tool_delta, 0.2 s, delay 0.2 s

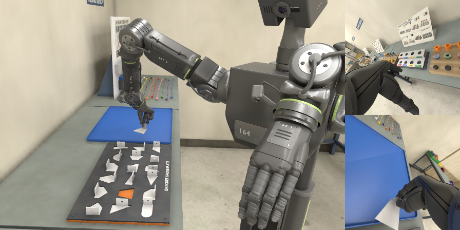R -119 485 1157, 0 100 -2, 54 1 84, 0, tips 13 32 104, 20 43 105, 6 44 105, -8 34 50, -18 33 45. L 142 247 323, 0 100 0, 65 0 76, 81, tips 13 10 103, 18 -89 104, 3 -90 105, -11 -90 102, -24 -88 86. Base. Camera 571, 1 35 94, 100 -4 0

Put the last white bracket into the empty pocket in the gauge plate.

R493421501502496457501t502513496i497493497m499494497r500501497l500501499 L500500500500500500500 B500500500
